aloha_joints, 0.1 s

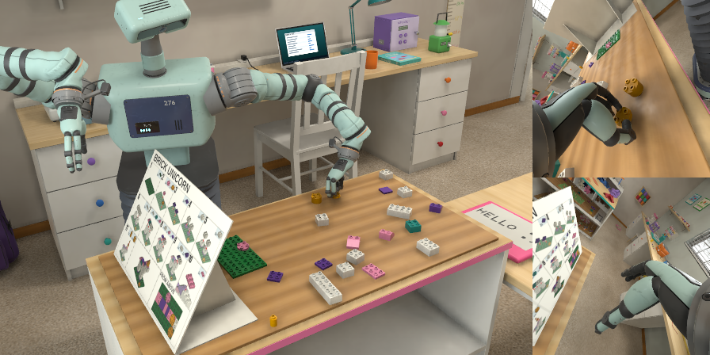R joints 135 74 -95 116 -119 86 -132, 516 -152 332, 3 0 -100, 100 0 3, 81, tips 13 -10 103, 18 89 104, 3 89 105. L joints -43 60 38 111 127 -70 -46, 256 496 23, 1 -2 -100, -74 68 -2, 12, tips 14 -21 91, 14 -56 92, 5 -37 58. Torso joints 172. Base. Camera 1622 111 797, -89 12 -45, 15 99 -4
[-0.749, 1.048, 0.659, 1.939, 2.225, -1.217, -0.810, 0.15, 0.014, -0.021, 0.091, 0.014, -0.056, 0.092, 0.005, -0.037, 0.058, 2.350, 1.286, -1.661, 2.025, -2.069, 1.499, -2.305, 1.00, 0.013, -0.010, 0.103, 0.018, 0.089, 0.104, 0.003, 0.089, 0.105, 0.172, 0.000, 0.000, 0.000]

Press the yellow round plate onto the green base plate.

[-0.749, 1.049, 0.661, 1.939, 2.226, -1.217, -0.809, 0.00, 0.014, -0.025, 0.089, 0.016, -0.051, 0.090, 0.005, -0.037, 0.056, 2.350, 1.286, -1.661, 2.025, -2.069, 1.499, -2.305, 1.00, 0.013, -0.010, 0.103, 0.018, 0.089, 0.104, 0.003, 0.089, 0.105, 0.172, 0.000, 0.000, 0.000]
